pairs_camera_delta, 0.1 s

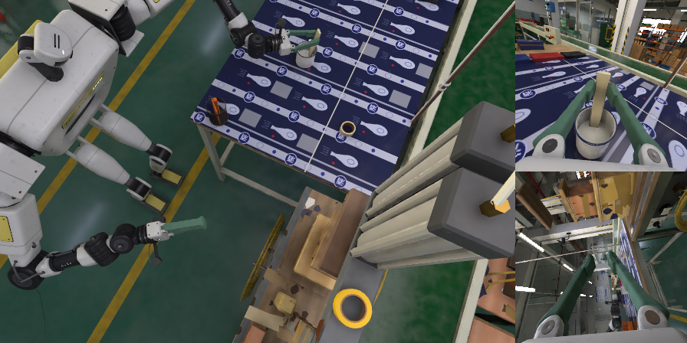R -183 168 1043, 98 -19 5, 1 33 95, 26. L 235 -555 1334, 96 -21 19, 26 91 -31, 24. Camera 1223, -1 -33 -95

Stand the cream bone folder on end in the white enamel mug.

R: position x=+0 y=+0 z=+0 | L: position x=+0 y=+0 z=+1 grip=-24
